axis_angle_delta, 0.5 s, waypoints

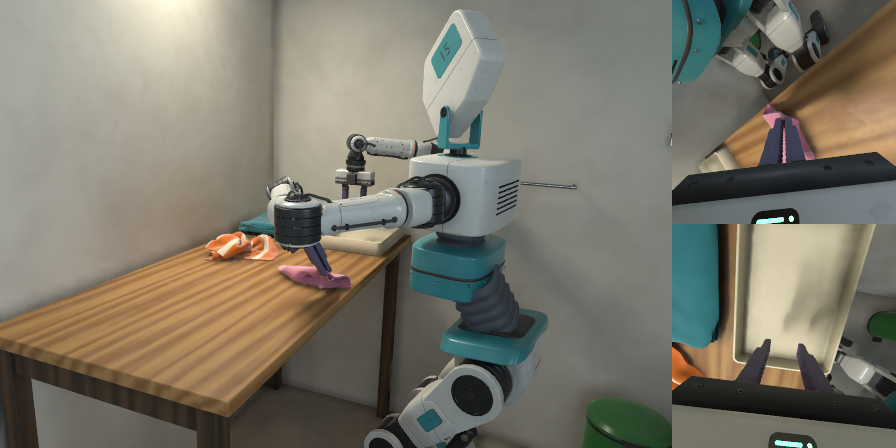R 517 -231 908, 0 0 -100, -98 -22 0, 49. L 337 192 863, -15 -50 -85, 25 82 -52, 6. Base. Camera -400 1242 1290, 54 -81 -23, -82 -56 4

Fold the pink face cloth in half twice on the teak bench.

right position: 0.0 0.0 0.0
left position: -0.6 2.3 -2.5; rotation: -0.95 0.29 -0.09 5.5; gripper: 0.7
